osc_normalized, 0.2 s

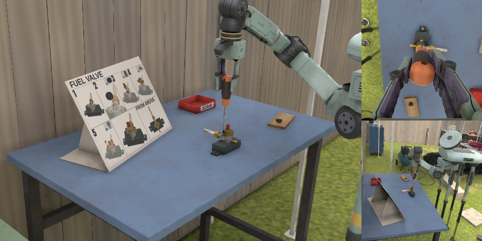R 554 271 238, 1 0 -100, 97 26 1, 32. Base. Camera -384 1311 631, 70 -63 -35, -66 -75 3

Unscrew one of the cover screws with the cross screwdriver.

[0.004, 0.003, 0.000, -0.008, 0.008, 0.597, 1.00, 0.000, 0.000, 0.000]
